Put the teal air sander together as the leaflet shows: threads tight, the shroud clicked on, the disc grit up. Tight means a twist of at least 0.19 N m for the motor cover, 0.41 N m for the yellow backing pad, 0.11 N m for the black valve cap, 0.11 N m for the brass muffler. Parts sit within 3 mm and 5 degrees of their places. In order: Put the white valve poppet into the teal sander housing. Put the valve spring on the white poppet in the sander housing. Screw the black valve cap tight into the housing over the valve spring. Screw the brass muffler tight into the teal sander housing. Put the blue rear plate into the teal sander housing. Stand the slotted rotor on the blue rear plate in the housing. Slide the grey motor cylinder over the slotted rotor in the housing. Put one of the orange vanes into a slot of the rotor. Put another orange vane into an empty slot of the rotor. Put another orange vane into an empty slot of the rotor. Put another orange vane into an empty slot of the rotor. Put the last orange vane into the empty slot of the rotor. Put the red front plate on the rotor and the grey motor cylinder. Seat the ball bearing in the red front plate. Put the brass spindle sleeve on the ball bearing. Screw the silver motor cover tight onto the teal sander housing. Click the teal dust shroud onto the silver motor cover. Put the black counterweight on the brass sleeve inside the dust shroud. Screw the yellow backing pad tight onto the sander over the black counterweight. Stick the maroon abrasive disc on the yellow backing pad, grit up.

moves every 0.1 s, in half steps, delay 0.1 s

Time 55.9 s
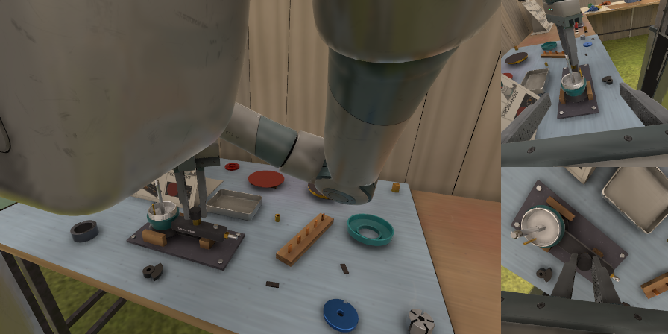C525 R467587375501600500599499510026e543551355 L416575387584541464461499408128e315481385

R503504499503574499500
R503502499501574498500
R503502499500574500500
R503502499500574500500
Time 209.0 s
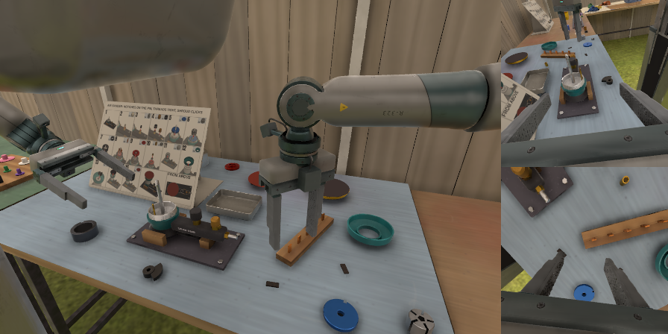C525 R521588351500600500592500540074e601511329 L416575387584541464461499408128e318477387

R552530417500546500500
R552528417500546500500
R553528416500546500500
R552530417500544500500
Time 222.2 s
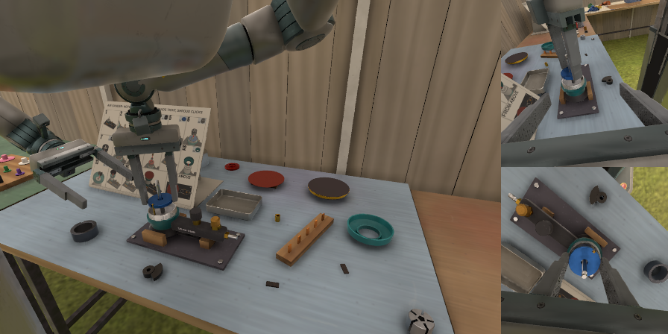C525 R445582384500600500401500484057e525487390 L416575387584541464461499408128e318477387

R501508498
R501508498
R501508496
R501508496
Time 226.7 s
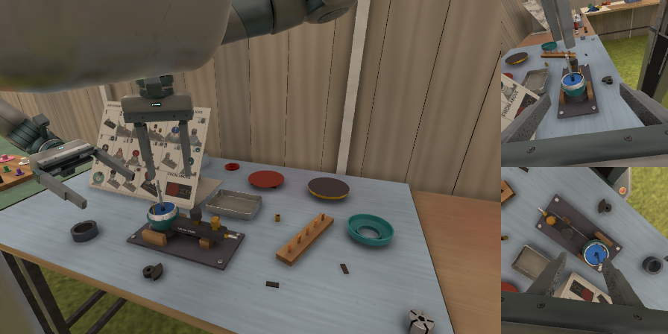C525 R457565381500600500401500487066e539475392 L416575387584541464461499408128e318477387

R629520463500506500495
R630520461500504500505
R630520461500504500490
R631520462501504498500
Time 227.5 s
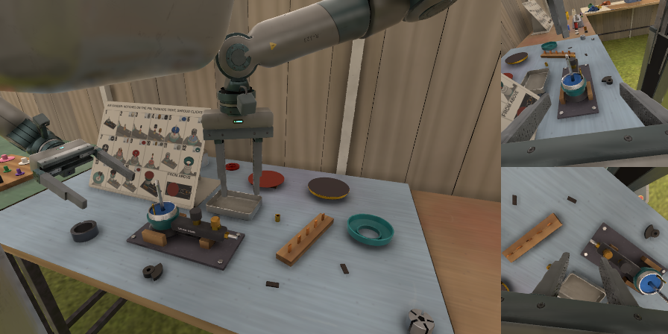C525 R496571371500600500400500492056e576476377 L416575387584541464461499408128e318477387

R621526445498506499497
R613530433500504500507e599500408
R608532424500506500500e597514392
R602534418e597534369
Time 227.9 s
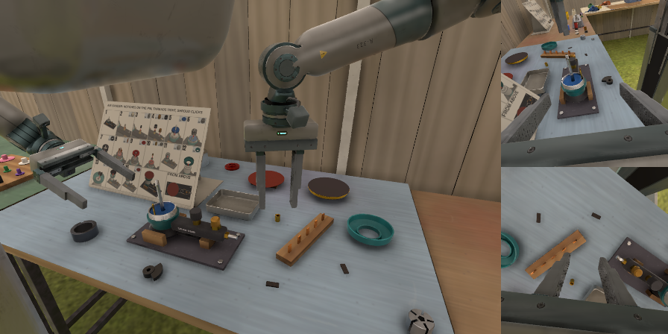C525 R515576363499600499400499494053e594476363 L416575387584541464461499408128e318477387

R601534413500506500497e598546345
R602536411501506498507e593550326
R605536410501506498500e584536322
R604534412501506498500e574526314
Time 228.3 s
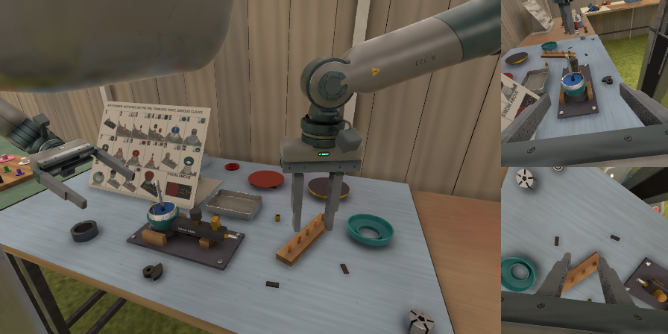C525 R530581351499600499400499497050e609481341 L416575387584541464461499408128e318477387

R606536413
R603534414500506500500e552496320
R603534414e542486325
R601536413501506498500
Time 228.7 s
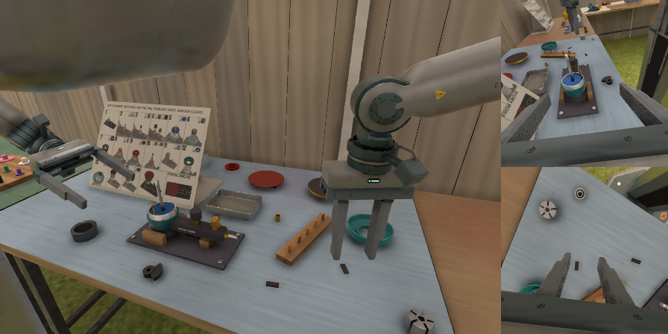C525 R546586338499600499400499500050e619484314 L416575387584541464461499408128e318477387

R599538414e520474347
R587550421501504498500e509484370
R572564434
R549570453500502500500
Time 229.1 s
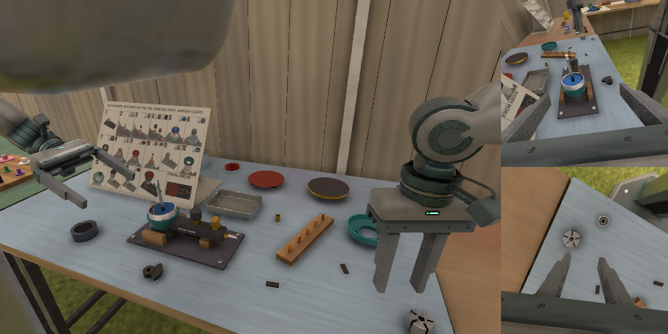C525 R560592326500600499400500502050e623481289 L416575387584541464461500408128e318477387

R529564471
R514544486
R505524493
R501510496
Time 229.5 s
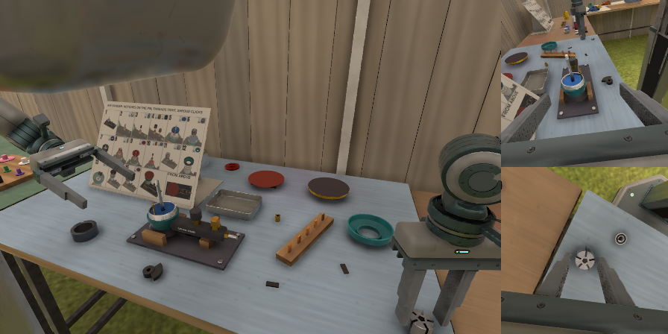C525 R567602320500600499400500503050e623482283 L416575387584541464461499408128e318477387

hold
hold
hold
R496498499500500500494
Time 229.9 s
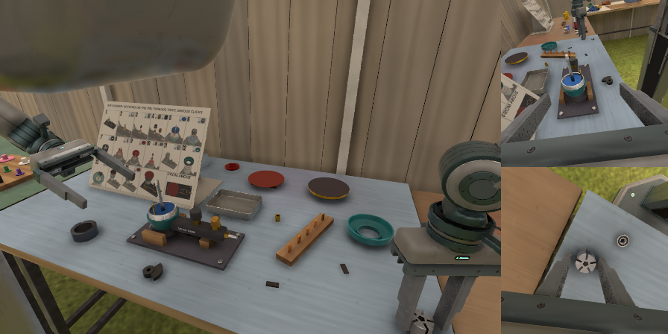C525 R567604320500600499400500503050e623483283 L416575387584541464461499408128e318477387

hold
R494498498500500500494
hold
R499500497500500500494
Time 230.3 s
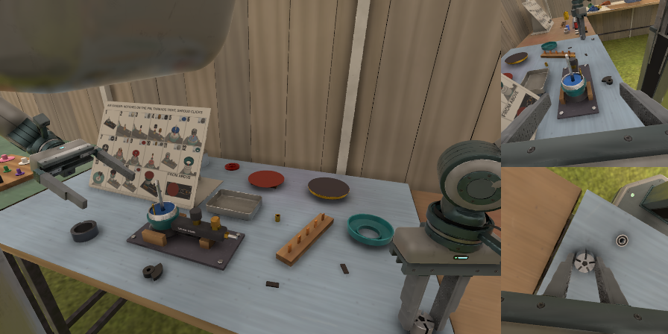C525 R567604320500600499400500503038e622483284 L416575387584541464461499408128e318477387

hold
R501500498500500500494
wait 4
R500478500
R498456506503498499500
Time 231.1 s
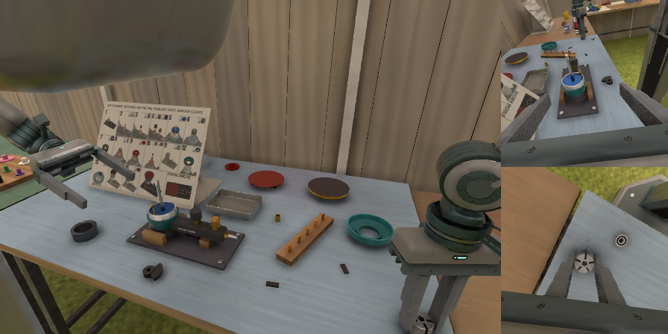C525 R566604320500600499400500503035e622483284 L416575387584541464461499408128e318477387

R487430516503496499500
R474416528
R451424543500494500500
R431438559500494500500e497516583
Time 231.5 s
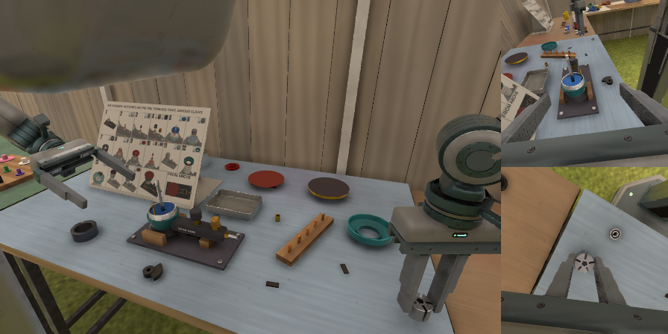C525 R564594323500600500400500502035e623480282 L416575387584541464461499408128e318477387

R414454569500492500500
R407460577
R403462577500494500500
R401464575500494500500
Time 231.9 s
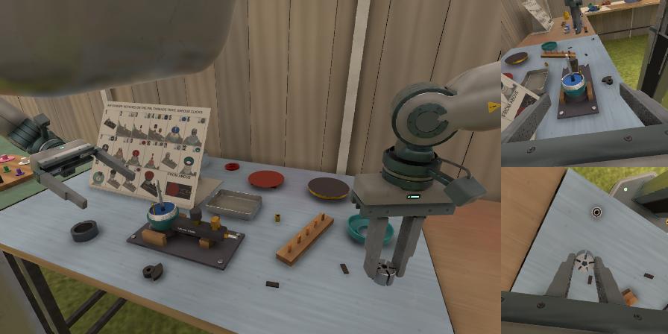C525 R552587333500600500400500498035e622484296 L416575387584541464461499408128e318478387

R401464575500492500500
R404464574
R403462577502494501500e442522641
R404462578502494501500
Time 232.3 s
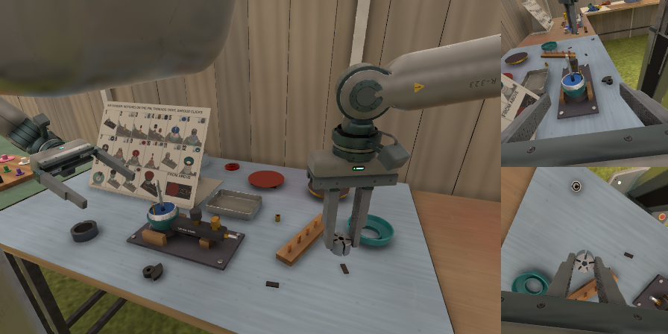C525 R537582345500600500400500495035e616491317 L416575387584541464461499408128e318477387

R404462580502492501500
R403464576500492500500
R401464575
R397466569499494502500
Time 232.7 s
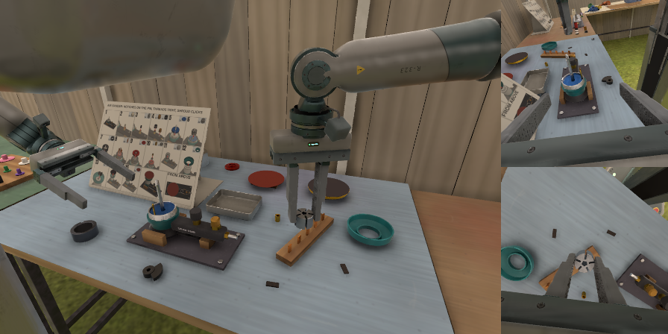C525 R523576357501600500400501491035e606493338 L416575387584541464461499408128e318477387

R393468559501494503500
R386470549502492501500
R381472539502492501500
R379474534502492501500
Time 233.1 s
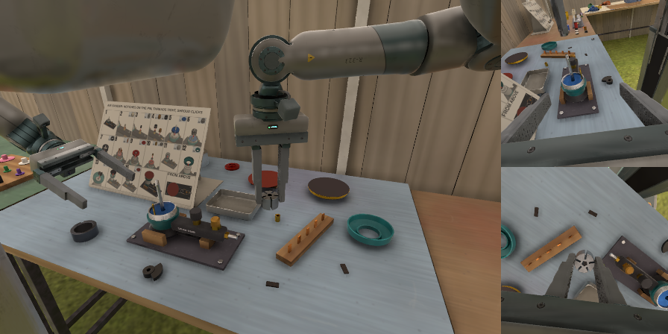C525 R506572367500600500401500488035e592495355 L416575387584541464461499408128e318477387

R378474531500492500500
R378474531500492500500
R380474532500492500500
R380474532501494503500
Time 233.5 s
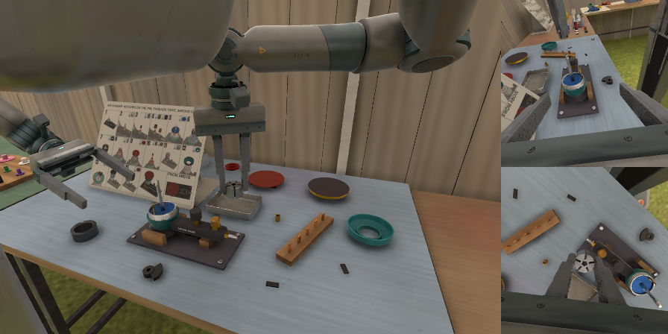C525 R488568372501600500401501484035e574497370 L416575387584541464461499408128e318477387

R379474529501494503500
R379474529501494503500
R378474531502492501500
R377476533502492501500
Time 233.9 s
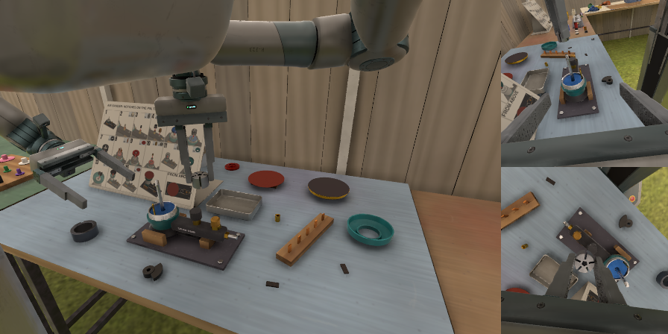C525 R469565377500600500402500480035e556497379 L416575387584541464461499408128e318477387

R375476532502492501500
R380480530
R407494523
R438510514
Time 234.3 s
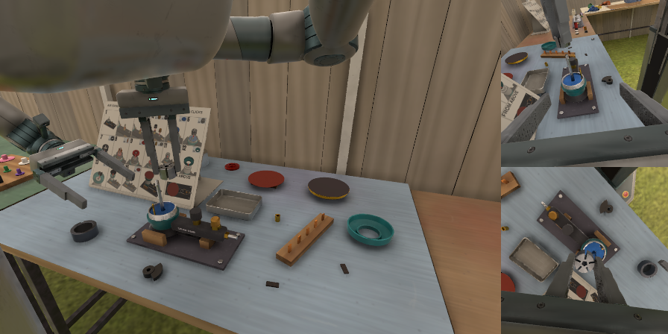C525 R451562383500600500403500477035e537495386 L416575387584541464461499408128e318477387

R470514505
hold
R496502499
hold
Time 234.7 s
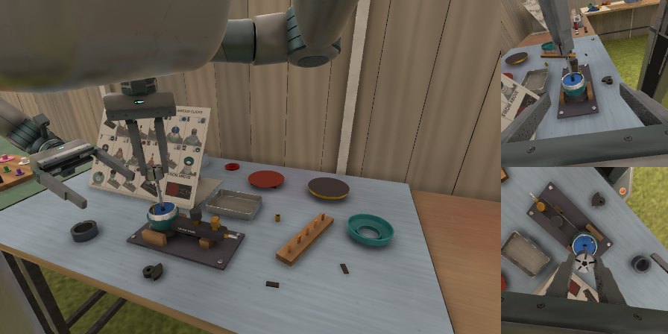C525 R445564384500600500403500477035e530495387 L416575387584541464461499408128e318477387

R499498497
hold
hold
R501498496498498499500
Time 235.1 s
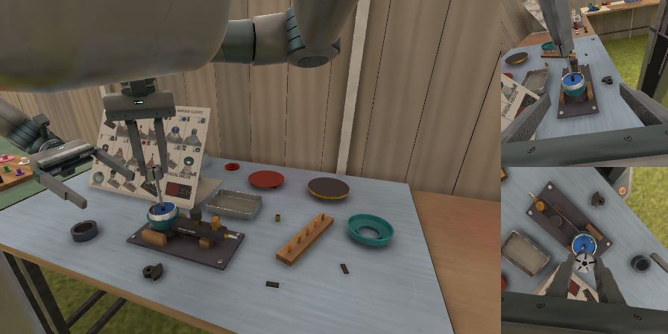C525 R445564384500600501403500477035e530495387 L416575387584541464461499408128e318477387

R503500497
R504502495
R502502494
R502502494
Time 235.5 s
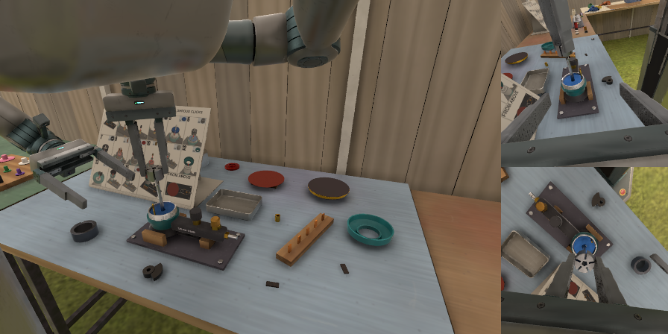C525 R445564384500600500403500476035e530495387 L416575387584541464461499408128e318477387

R502502494
hold
hold
hold
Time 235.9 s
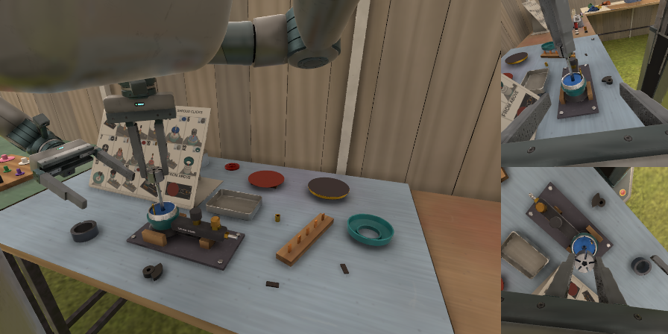C525 R445565384500600500403500476035e530496386 L416575387584541464461499408128e318477387

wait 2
R501500498
R501502498
R501504498
R501506496
R501508496
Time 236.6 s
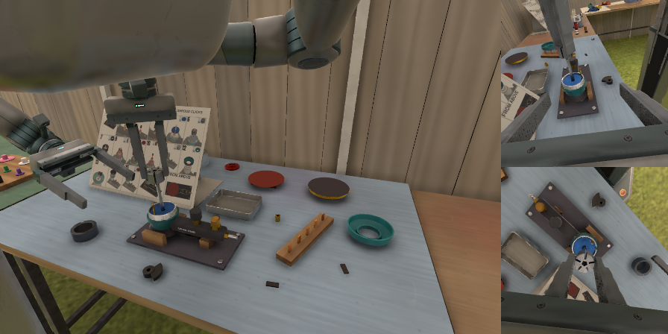C525 R445566384500600500403500476035e530496386 L416575387584541464461499408128e318477387

R501508496
R501508498
R501508498e498512495
R501508498
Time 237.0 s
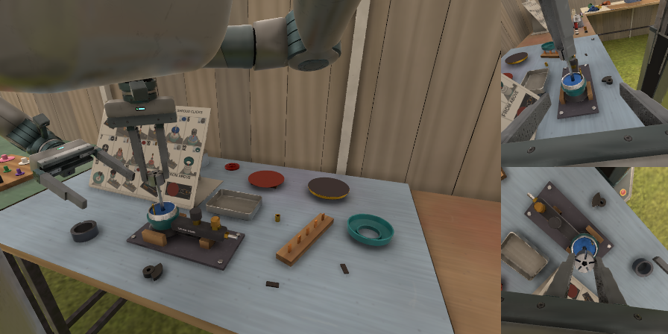C525 R445567384500600500403500476035e530497386 L416575387584541464461499408128e318477387

R501508496
R501508496
R501510496
R501510496
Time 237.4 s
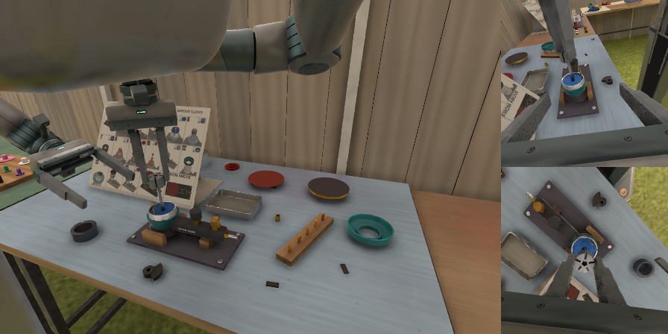C525 R445569384500600500403500476035e530498385 L416575387584541464461499408128e318477387

R501510498
R501508498
R501508498
R501508498500500500500
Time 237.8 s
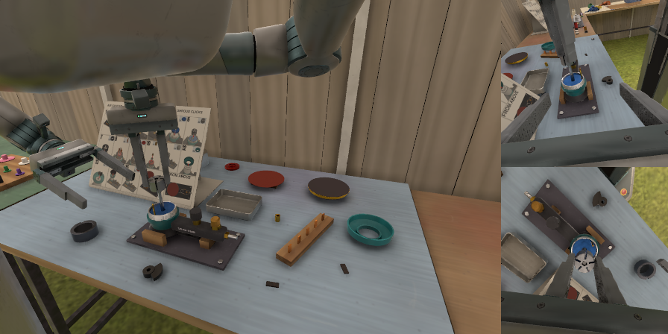C525 R445571384500600499403500476035e530499385 L416575387584541464461499408128e318477387

R501508496
R501508496
R501508496
R501508498
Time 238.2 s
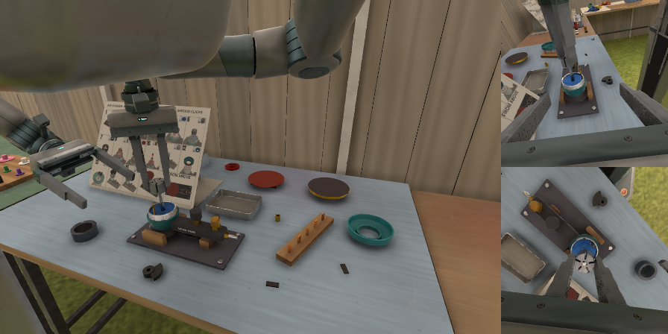C525 R445572384500600499403500476035e530500384 L416575387584541464461499408128e318477387

R501508498
R501508498
R501508496
R501508496
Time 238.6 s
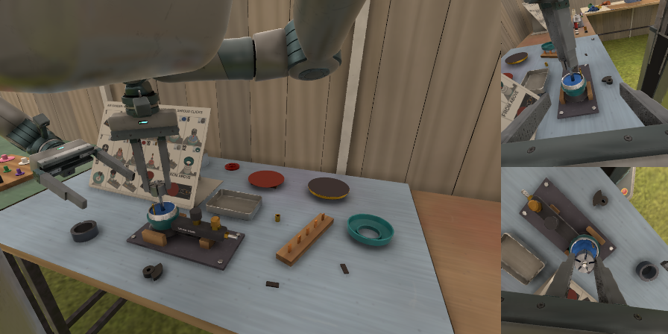C525 R445574384500600499403500476035e530501384 L416575387584541464461499408128e318477387

R501508496
R501508498
R501510498
R499510497
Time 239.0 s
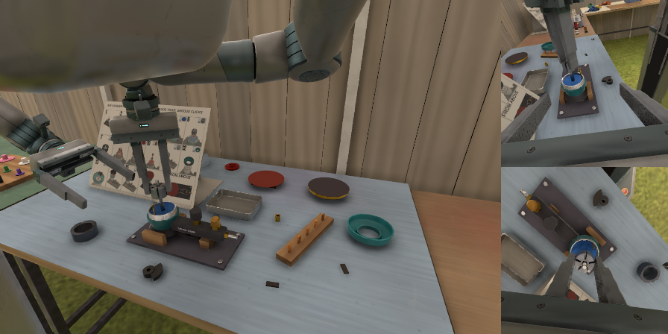C525 R445576384500600499403500476035e530501384 L416575387584541464461499408128e318477387

R500510496
R501508496
R501508496
R501508498
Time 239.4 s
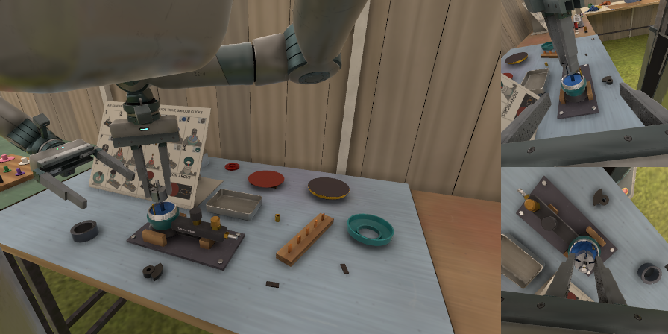C525 R445577384500600499403500476035e529502383 L416575387584541464461499408128e318477387

R501510498
R501508498
R501508496
R501508496
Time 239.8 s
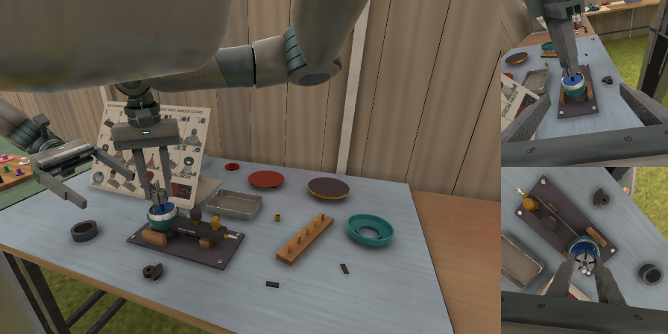C525 R445579384500600499403500476035e529503383 L416575387584541464461499408128e318477387

R501508496
R501510498
R501510498
R501510496
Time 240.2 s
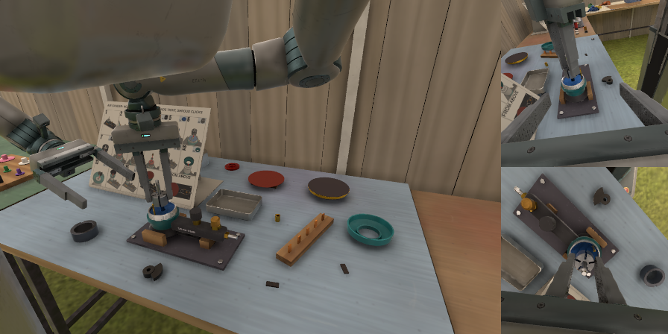C525 R445581384500600499403500476035e529504382 L416575387584541464461499408128e318477387

R501508496
R501508496
R501508496
R501508496
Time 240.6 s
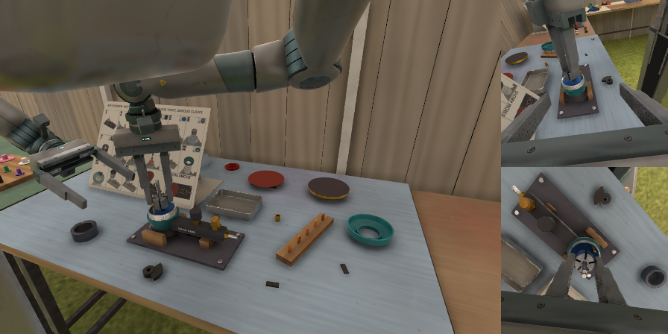C525 R445583384500600499403500476035e529505382 L416575387584541464461499408128e318477387

R501508496
R501508496
R501508496
R501508496
